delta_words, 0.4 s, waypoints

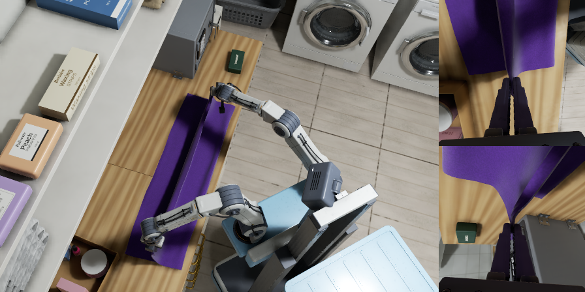R 122 1847 1300, -20 77 61, -98 -18 -10, 4. L -106 1846 528, 0 100 0, 96 0 -28, 4. Camera 2822, 7 88 47, 100 -8 0

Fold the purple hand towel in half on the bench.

R left 42 down 82 away 11 tipaway 4 ccw 2 tipleft 1 close 3 L left 42 down 79 away 11 tipaway 0 close 4
